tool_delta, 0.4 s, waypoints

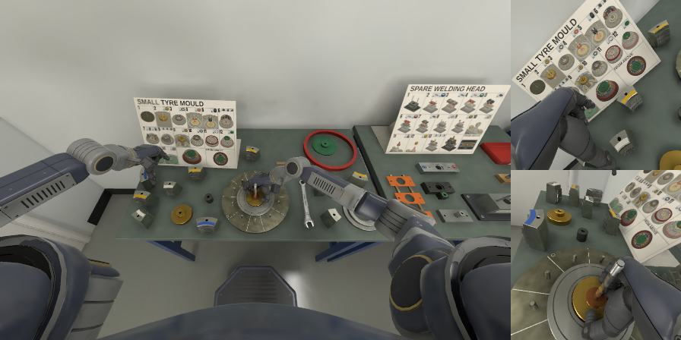R -1 671 321, -17 94 -30, -87 0 49, 31, tips 16 15 108, 16 78 107, 6 44 74, -10 42 64, -21 39 58. L -340 533 368, 0 100 0, -17 0 -98, 63, tips 15 8 124, 15 -97 126, 6 -43 74, -10 -40 66, -21 -39 59. Base. Head 0 56. Camera 705, 0 83 56, 100 0 0

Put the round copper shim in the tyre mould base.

R506499483500500500501t499498499i500500500m500500500r500499501l500501502 L500500500500500500501t499500500i500496499m500500500r500500500l500500500 B500500500
